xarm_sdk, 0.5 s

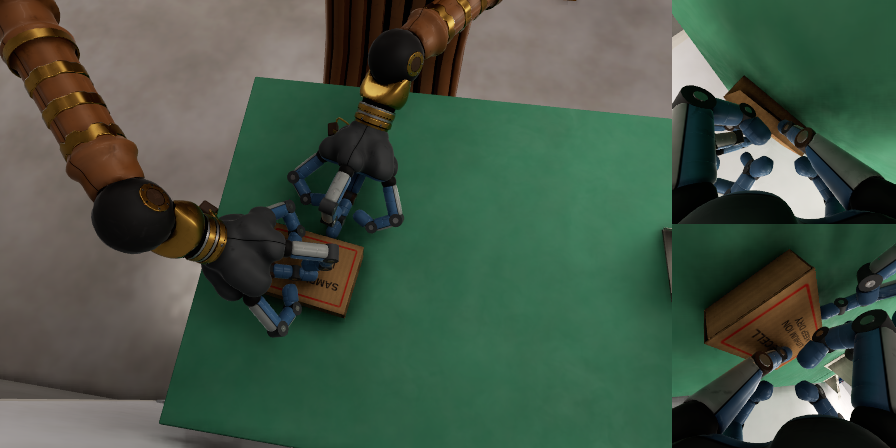R 662 -79 57, -8 59 -81, -11 80 59, 12, tips 0 4 176, 34 0 133, 0 35 132, -34 0 132. L 574 -55 33, 77 -23 -60, -57 17 -80, 15, tips 0 1 179, 34 0 132, 0 -34 132, -34 0 132. Base. Camera 833 14 708, -37 -9 -93, -15 99 -3
right.set_servo_cartesian([661.8, -79.0, 56.7, 143.7, 0.0, -172.0])
right.set_gripper_position(50)
right.move_thumb(0.0, 3.5, 176.5)
right.move_index(34.2, 0.3, 132.6)
right.move_middle(0.1, 34.6, 132.0)
right.move_ring(-34.3, 0.1, 131.9)
left.set_servo_cartesian([573.5, -54.8, 33.1, -126.7, -0.4, -106.7])
left.set_gripper_position(65)
left.move_thumb(0.0, 0.6, 179.3)
left.move_index(34.0, -0.3, 131.9)
left.move_middle(0.0, -33.8, 132.4)
left.move_ring(-33.8, -0.2, 132.1)
base.move(0.0, 0.0, 0.0)

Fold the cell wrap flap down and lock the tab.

right.set_servo_cartesian([659.5, -77.4, 51.5, 143.9, -0.1, -171.9])
right.set_gripper_position(126)
right.move_thumb(0.0, -14.3, 184.9)
right.move_index(34.3, 0.3, 132.5)
right.move_middle(0.1, 34.8, 132.2)
right.move_ring(-34.1, 0.5, 132.7)
left.set_servo_cartesian([579.1, -57.4, 31.6, -126.7, -0.4, -106.8])
left.set_gripper_position(62)
left.move_thumb(0.0, -0.5, 178.7)
left.move_index(34.7, -0.3, 131.9)
left.move_middle(0.1, -33.9, 132.3)
left.move_ring(-33.9, -0.2, 132.0)
